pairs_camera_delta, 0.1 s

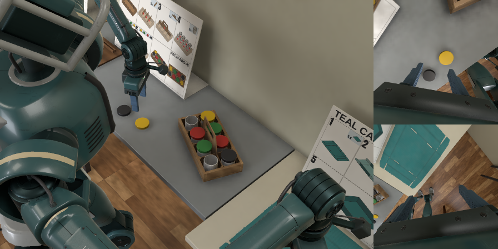R 195 247 843, -1 69 73, 8 73 -68, 110. L -155 -79 1510, 0 69 73, -26 70 -66, 62. Base. Camera 1124, 1 -69 -73

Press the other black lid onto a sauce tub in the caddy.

R: position x=+0 y=+0 z=+0 | L: position x=-33 y=-4 z=+15 rotation rx=-0.1 ry=+5.5 rz=+5.8 | base forward=+0 left=+0 turn_left=+0.0
